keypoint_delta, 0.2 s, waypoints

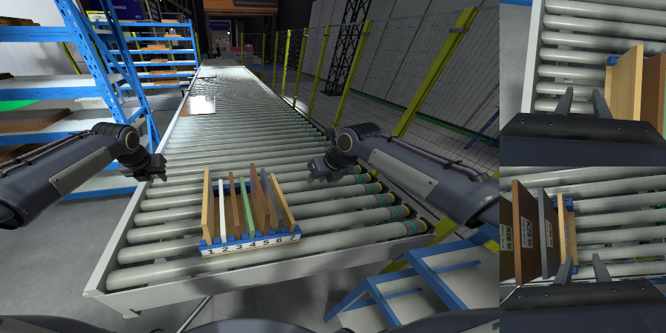R 227 382 430, -8 91 42, 98 1 17, 34. L -319 382 433, -7 91 41, 99 0 17, 34. Base. Head 0 37. Camera 837, 0 61 80, 100 0 0

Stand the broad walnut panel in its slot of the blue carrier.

done
